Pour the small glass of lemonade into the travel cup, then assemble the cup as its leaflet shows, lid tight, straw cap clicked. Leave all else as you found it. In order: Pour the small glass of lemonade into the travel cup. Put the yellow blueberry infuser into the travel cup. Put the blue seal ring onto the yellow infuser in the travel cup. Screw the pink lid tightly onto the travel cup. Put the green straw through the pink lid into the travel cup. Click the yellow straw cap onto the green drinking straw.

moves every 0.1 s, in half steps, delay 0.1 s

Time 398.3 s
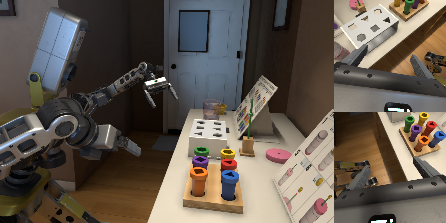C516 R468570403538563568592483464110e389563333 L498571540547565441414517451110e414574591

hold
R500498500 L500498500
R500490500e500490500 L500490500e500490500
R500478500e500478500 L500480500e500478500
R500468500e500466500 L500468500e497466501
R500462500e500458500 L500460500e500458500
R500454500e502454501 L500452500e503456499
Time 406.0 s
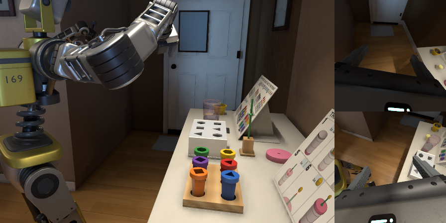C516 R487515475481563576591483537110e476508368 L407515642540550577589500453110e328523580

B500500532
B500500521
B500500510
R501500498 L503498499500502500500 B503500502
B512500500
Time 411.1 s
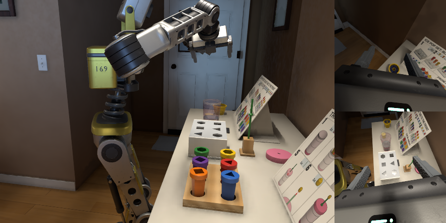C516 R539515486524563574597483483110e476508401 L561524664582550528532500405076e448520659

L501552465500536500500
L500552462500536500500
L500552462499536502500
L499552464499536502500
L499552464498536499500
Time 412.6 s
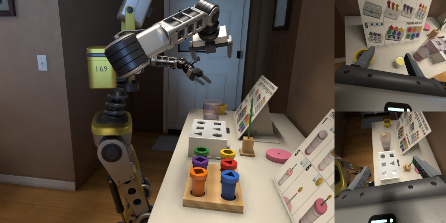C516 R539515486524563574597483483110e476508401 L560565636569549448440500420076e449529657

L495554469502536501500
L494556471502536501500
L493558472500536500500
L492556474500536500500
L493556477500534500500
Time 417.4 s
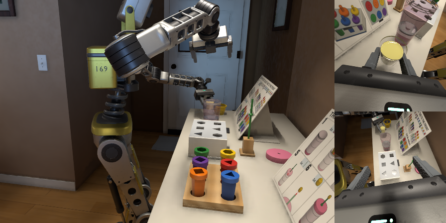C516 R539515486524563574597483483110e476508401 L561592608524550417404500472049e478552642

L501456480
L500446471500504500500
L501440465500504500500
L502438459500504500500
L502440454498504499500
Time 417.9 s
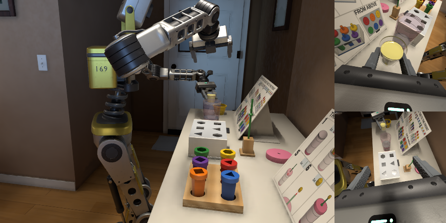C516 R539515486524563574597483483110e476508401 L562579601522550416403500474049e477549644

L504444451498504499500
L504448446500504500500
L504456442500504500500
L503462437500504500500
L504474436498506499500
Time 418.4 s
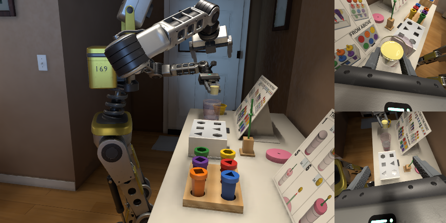C516 R539515486524563574597483483110e476508401 L563565585519550415402500478049e482546644

L503488437
L504502446500502500500
L503508457500502500500
L502510472500502500500
L500510482500502500500
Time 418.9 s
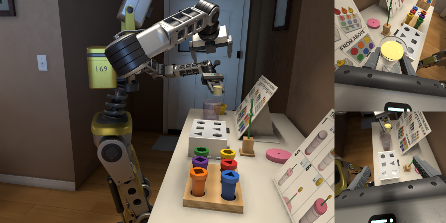C516 R539515486524563574597483483110e476508401 L564564572516550415402500481049e487548640

L499508493
hold
hold
hold
hold
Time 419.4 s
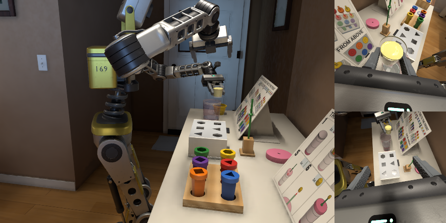C516 R539515486524563574597483483110e476508401 L564566571516550415402500482049e487549639

hold
L502498501503500495500
L504498502503500488500
L506498505508500479500e490492511
L507500508510500474500
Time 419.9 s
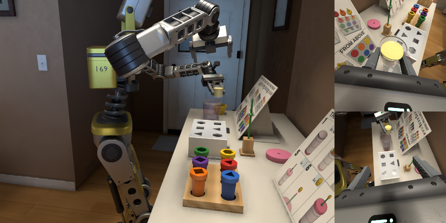C516 R540515486524563574597483483110e476508401 L565566571520551417402509482049e486548640

L508498506513500468500
L506498505511500468500
L508496506511500468500
L507498503513500468500
L507498503513500468500
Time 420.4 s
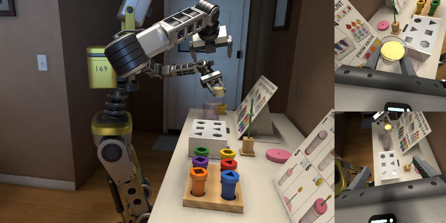C516 R539515486524563574597483483110e476508401 L567565573534553422408537484049e483548642

L505498503510500469500
L505498503510500469500
L505498503512500470500
L504498502511500472500
L502498501511500472500
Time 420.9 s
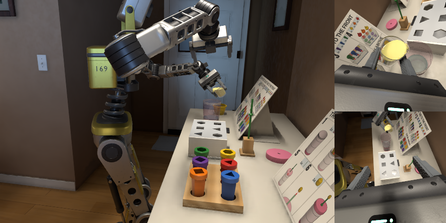C516 R539515486524563574597483483110e476508401 L569565574550549429424565491049e477549645

L502496501510500474500
L502496501509500473500
L502496501509500473500
L500498500509500476500
L500496500509500476500
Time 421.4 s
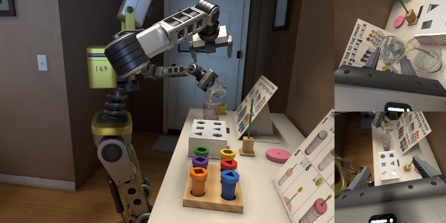C516 R539515486524563574597483483110e476508401 L569564574562542434443582499049e473550646

L500496500509500476500
L498496499509500476500
L498496499509500476500
L498496499510500474500
L498496499510500474500
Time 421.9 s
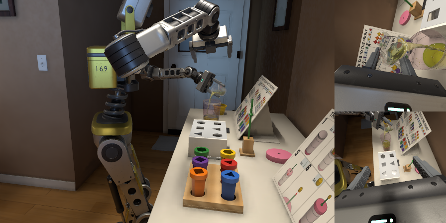C516 R539515486524563574597483483110e476508401 L569563574571533437464593508049e469551646

L498496499509500476500
L496496498509500476500
L496496498508500475500
L496494498509500473500
L495494497510500474500
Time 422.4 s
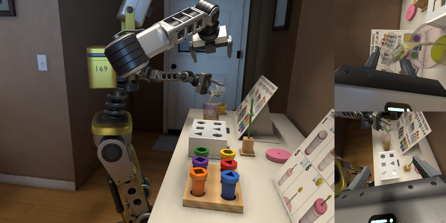C516 R539515486524563574597483483110e476508401 L568562573577521440487598516049e465554646

L493496497510500474500
L493496497510500474500
L495494497511500472500
L493494497512500470500
L492496498509500471500
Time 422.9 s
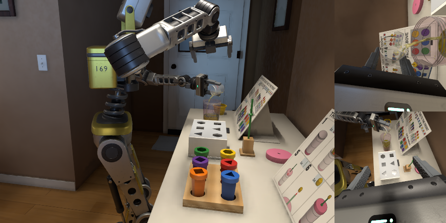C516 R539515486524563574597483483110e476508401 L566560572581507441512595528049e461557644

L492494498509500473500
L493496497509500476500
L495496497506500483500
L496498498503500493500
hold
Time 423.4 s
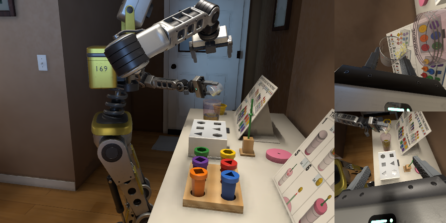C516 R539515486524563574597483483110e476508401 L564559572581496442529590534049e459559643

hold
hold
hold
hold
hold
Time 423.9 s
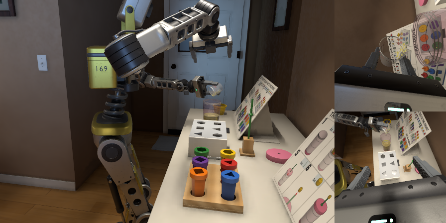C516 R539515486524563574597483483110e476508401 L564559572581496441529590534049e459560643

hold
L502500501498500504500
L504500502495500511500
L504502502492500521500
L505502503489500528500
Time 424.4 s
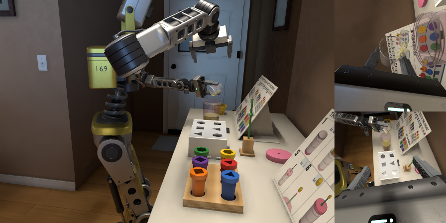C516 R539515486524563574597483483110e476508401 L565559572581499442523592532049e459559643

L507502503487500532500
L508502502488500534500
L506502501488500534500
L505500503486500533500
L505502503485500535500
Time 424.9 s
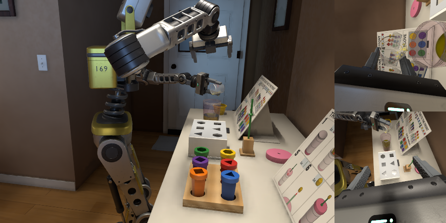C516 R539515486524563574597483483110e476508401 L567560573578518440491598518049e464555645

L505502503487500536500
L505502503488500534500
L505502503488500534500
L505502503486500533500e523482502
L504500502486500533500
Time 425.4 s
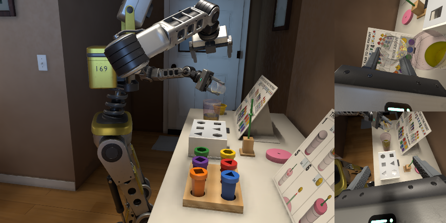C516 R539515486524563574597483483110e476508401 L568560573570533437462592507049e468552646

L504498506486500533500
L501496512486498533500
L499494526487496532500
L495498542485494531500
L492514554483494530500
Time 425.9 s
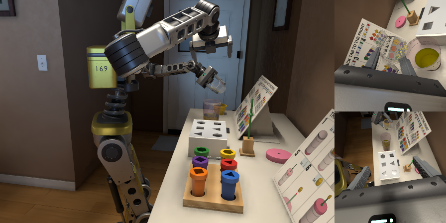C516 R540515486524563574597483483110e476508401 L568559578560544433436577494049e472548647

L490532557484492528500
L489546555484490528500
L490554553483490530500
L491560551483490530500
L491564547483490530500
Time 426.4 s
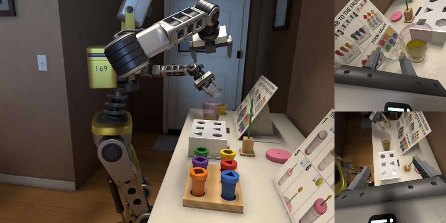C516 R539515486524563574597483483110e476508401 L565570593552549430419554477049e467547649

L493566543483490532500
L493566541483492532500
L493568539483492530500
L492570534485490531500
L493572528485490531500
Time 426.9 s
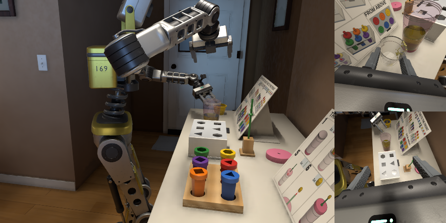C516 R539515486524563574597483483110e476508401 L563589604544550426410524463049e467551647

L495572524484492528500
L496570518487494523500
L497566512493494514500
L498554504498496508500
L500540500
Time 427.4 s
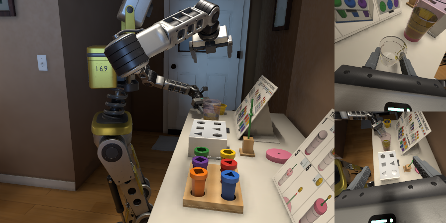C516 R539515486524563574597483483110e476508401 L561607609539550423411501455049e472557641

L502522501500500500500
L500512500
hold
hold
L499506502502500501540
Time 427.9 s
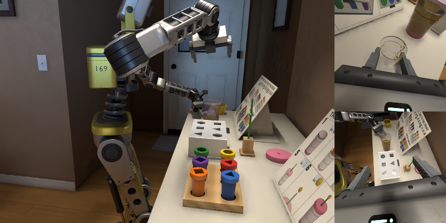C516 R539515485524563574597483483110e476508401 L562611609539549422411500455049e473559639

L499506502502500501540
L499506502502500501540
L500500500500500500532
hold
L500500500
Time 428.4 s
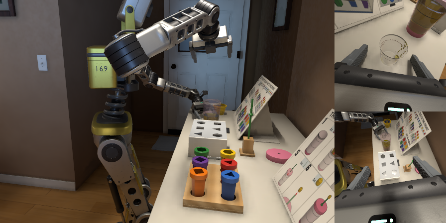C516 R539515486524563574597483483110e476508401 L561612609539550423411500455110e473560639

L500500500
L498496504
L496488509
L491474518
L487462527
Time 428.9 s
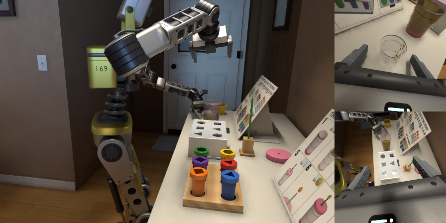C516 R540515486524563574597483483110e476508401 L560609611539550423411500455110e472558640

L486454533
L487452536500498500500
L497456539503490504500
L507466541505484507500
L519474543507476508500
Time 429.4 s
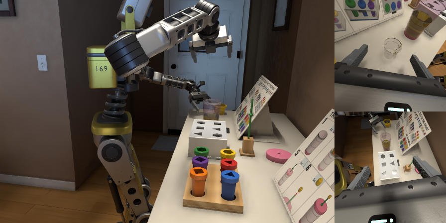C516 R539515486524563574597483483110e476508401 L559598621543553427414499449110e467551647

L527478542508470511500
L528482542510468511500
L528482544510468511500
L529482545510468511500
L529482545510470511500
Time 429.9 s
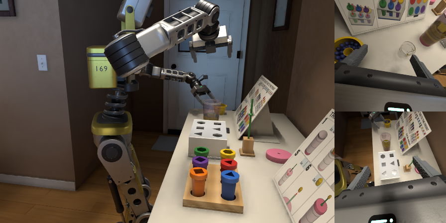C516 R539515486524563574597483483110e476508401 L565593632554563444430496428110e465546650

L528482544510470511500
L526484543510468511500
L527482546510468511500
L527482546510468511500
L526482543510470511500
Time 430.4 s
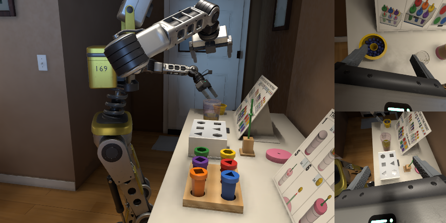C516 R539515486524563574597483483110e476508401 L572588644560573467455497411110e468540652

L521484539508472511500
L517488530507478508500
L511492519506486505500
L505496509
L501498503500498500500
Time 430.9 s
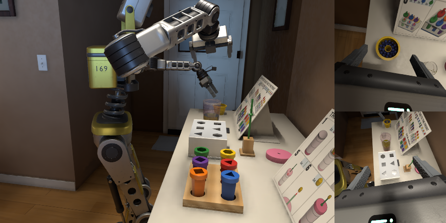C516 R539515486524563574597483483110e476508401 L577584653559579484473500404110e473537652

L500500500
hold
L500502500
L503508499
L508518497
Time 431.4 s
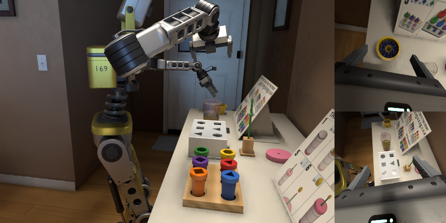C516 R539515486524563574597483483110e476508401 L577585653559579484474500404110e473537651

L516534494
L520546494
L523550493
L523546493
L519538493
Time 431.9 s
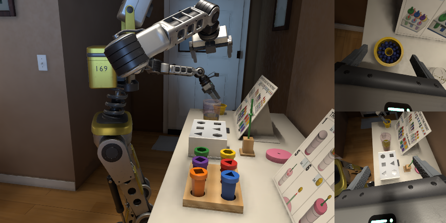C516 R539515486524563574597483483110e476508401 L582596651559579484473500404110e480542647

L515530496
L511520496
L507510499
hold
L502500501
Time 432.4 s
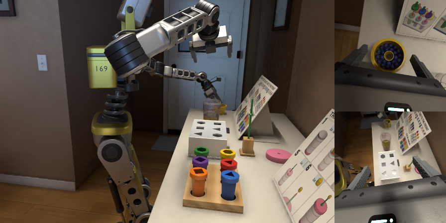C516 R539515486524563574597483483110e476508401 L585601651559579484474500404110e483545644

L500500500
hold
L500500500500500500475
L500500500
hold
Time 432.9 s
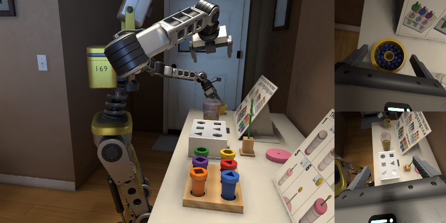C516 R539515486524563574597483483110e476508401 L585601651559579484474500404093e483545644

hold
hold
L500494500
L500486500
L500468500
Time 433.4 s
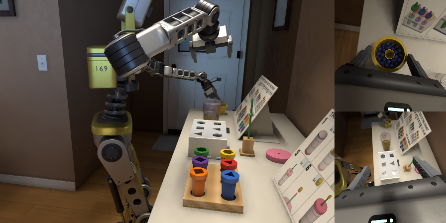C516 R540515486524563574597483483110e476508401 L585601650559579484474500404089e483544644

L500450500
L500438500
L500436500
L500452500
L500470500
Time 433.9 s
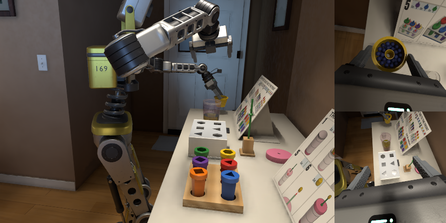C516 R539515486524563574597483483110e476508401 L585586651559579484474500404089e481538647

L500486500
hold
hold
hold
L496486489500504500500
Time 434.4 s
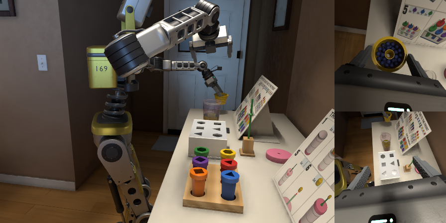C516 R539515486524563574597483483110e476508401 L585584651559579484474500404089e481538648

L491472478500508500500
L481454460500514500500
L473446440500520500500
L467446426500524500500
L462452417500524500500
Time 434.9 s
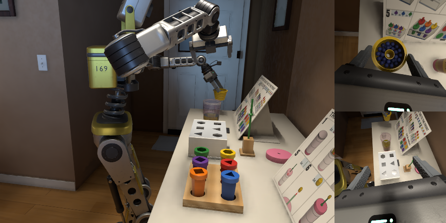C516 R539515486524563574597483483110e476508401 L580572638556579476460501408089e477534651

L462460413500524500500
L461468410499524502500
L459472409497524501500
L457474409498524499500
L457474409500524500500
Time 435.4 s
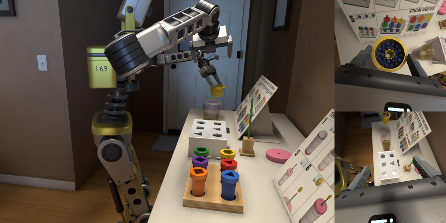C516 R539515486524563574597483483110e476508401 L569563613550579464441501420089e473532653

L457474409499524502500
L459472409499524502500
L462474417500522500500
L472480438500516500500
L481486462500512500500
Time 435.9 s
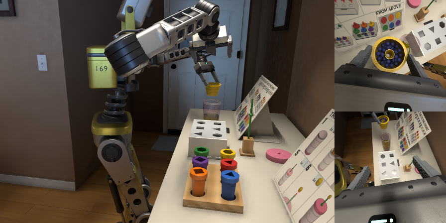C516 R539515486524563574597483483110e476508401 L560557592542579456427500432089e476532652

L491492482
hold
hold
hold
L499500488e504494500
